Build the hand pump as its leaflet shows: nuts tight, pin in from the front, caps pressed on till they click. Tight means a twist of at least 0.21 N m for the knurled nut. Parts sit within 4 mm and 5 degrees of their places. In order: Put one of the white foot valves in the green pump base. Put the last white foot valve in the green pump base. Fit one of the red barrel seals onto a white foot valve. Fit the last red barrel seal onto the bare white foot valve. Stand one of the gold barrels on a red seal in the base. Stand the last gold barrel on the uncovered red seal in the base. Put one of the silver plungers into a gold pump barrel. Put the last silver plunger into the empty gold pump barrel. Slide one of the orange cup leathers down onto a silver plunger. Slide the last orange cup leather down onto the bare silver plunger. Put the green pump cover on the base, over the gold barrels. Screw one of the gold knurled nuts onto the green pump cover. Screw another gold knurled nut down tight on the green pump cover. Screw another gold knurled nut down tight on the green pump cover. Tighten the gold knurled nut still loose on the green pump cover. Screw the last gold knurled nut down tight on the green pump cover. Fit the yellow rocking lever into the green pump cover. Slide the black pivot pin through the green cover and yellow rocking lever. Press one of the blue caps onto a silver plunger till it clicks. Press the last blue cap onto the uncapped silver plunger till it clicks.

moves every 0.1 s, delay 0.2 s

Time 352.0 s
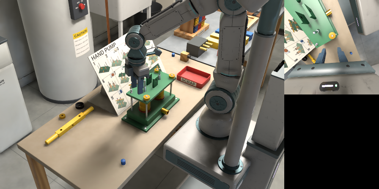C538 R485690500500600501558500419038e562588486

R457505487500481500500
R458505488500481500500
R459506490500480500500
R461508494500480501500
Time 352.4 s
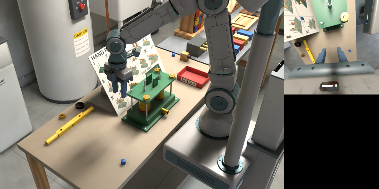C538 R467692495501600501578500438038e546591492

R462509498499481501500
R464508501499481501500e468515515
R465509504500480500500
R467509508500480500500
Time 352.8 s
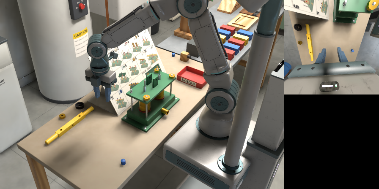C538 R453695494500600500591500459038e531597497

R467510510500480501500
R468510513500481501500
R468511514500481501500
R469512516500481500500
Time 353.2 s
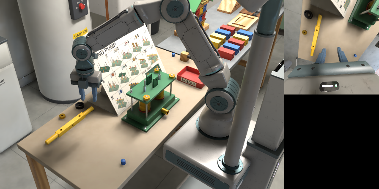C538 R438700498500600500600500490038e519604503

R469513518500480500500
R470513519500480501500
R471512519500481501500
R471511517500481500500
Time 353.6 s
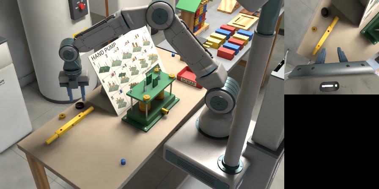C538 R426705505500600500599500516038e508614508

R471512516500480500500e477531513
R473515515500480501500
R476518516500481501500
R479522515501481500500
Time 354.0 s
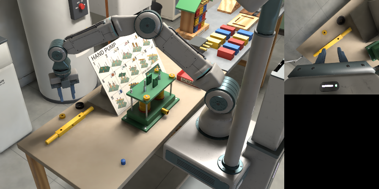C538 R414710512500600500590500543038e499627513

R481526512501481500500
R487529508500482501500
R493530505500484501500
R496525503500488500500
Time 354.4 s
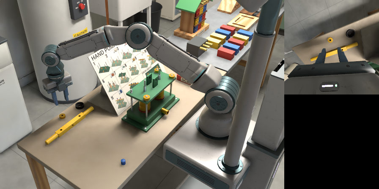C538 R407720517500600500576500565038e492639516

R497519502500492500500
R499510501
hold
hold
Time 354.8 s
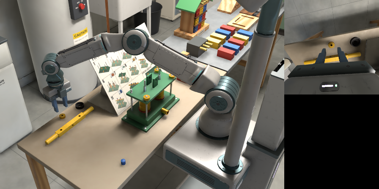C538 R405729518500600500567500575038e490644517

R500500501
hold
hold
hold
hold
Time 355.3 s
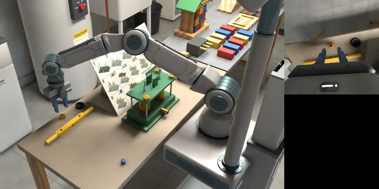C538 R405729518500600500567500574038e490644517

hold
hold
R500499499
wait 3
R500504500500496500503
R500508500500491500500
R500512500500487500495
